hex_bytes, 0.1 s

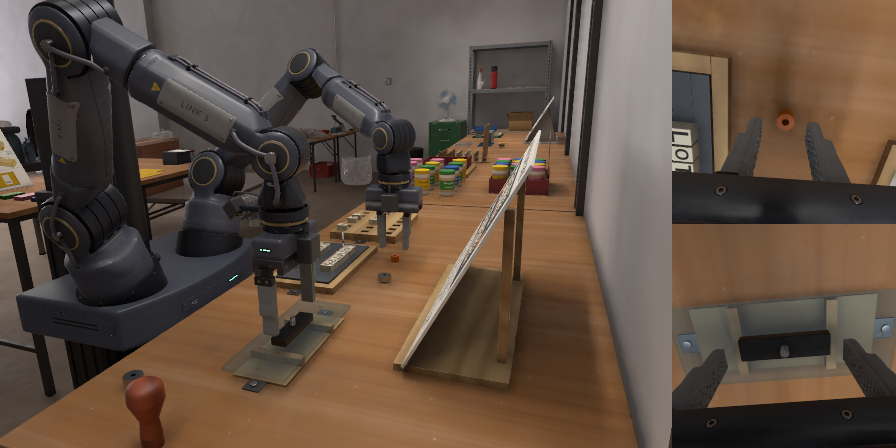R -77 302 660, 0 100 0, 38 0 92, 104. L 112 319 1013, 0 100 0, 93 0 -36, 39. Base. Camera 361, -1 26 97, 100 4 0

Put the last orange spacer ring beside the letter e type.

8008008008008008000D17FD805830800800800A56800800800
